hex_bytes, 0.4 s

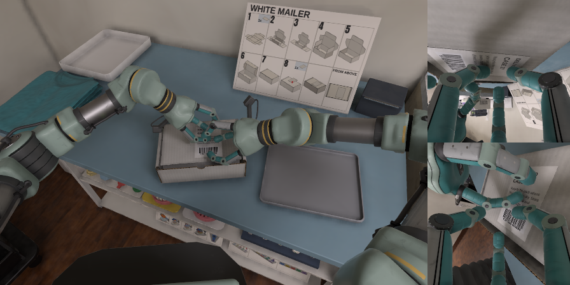R -34 533 460, -82 49 28, 47 87 -15, 44, tips 0 -30 146, 26 15 146, -26 15 146. L -47 552 527, 61 78 11, -53 30 79, 29, tips 0 22 146, 20 -11 147, -20 -12 146. Base. Camera 1511, -4 76 65, 100 6 0

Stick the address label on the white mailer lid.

87D8155F97E67E17F7ACF8007F38038118157FA7F680D8017F679879A82180B829ACC8008008008017F27FC800800800800800800
